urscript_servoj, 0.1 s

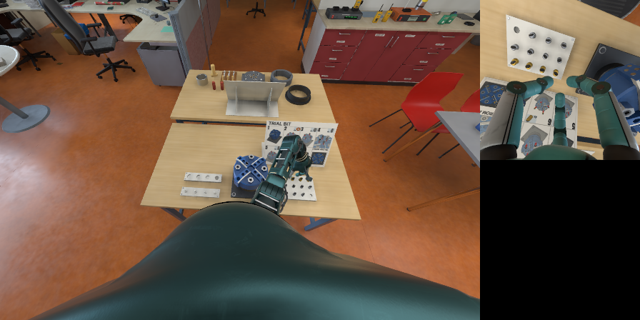R joints 33 33 61 -39 -87 -100, 458 -323 196, 0 0 -100, 38 92 0, 27, tips 0 -22 153, 19 11 153, -19 11 153. Torso joints 834. Camera 99 -6 954, 52 -5 -85, -9 -100 0
servoj([0.5699, 0.5794, 1.0683, -0.6814, -1.5160, -1.7538])
rq_move(209)
set_thumb([0.000, -0.022, 0.153])
set_index([0.019, 0.011, 0.153])
set_middle([-0.019, 0.011, 0.153])
set_torso([0.834])

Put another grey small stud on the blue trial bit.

servoj([0.5697, 0.5804, 1.0509, -0.6825, -1.5029, -1.7435])
set_index([0.018, 0.011, 0.153])
